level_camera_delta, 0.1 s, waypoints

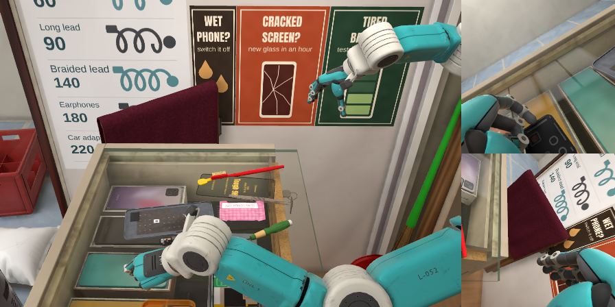R 190 416 746, 0 100 0, -71 0 71, 63, tips 10 -8 81, 14 69 82, 3 70 83, -8 70 80, -19 69 68. L -120 554 452, -6 91 41, 99 0 13, 24, tips 10 -8 72, 10 -54 73, 4 -29 45, -6 -27 39, -14 -26 36. Camera 1519, 0 58 81, 100 0 0

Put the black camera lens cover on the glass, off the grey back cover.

R500500500500500500500 L500510500500501500485t500497500i501505499m500500501r500500501l500500500
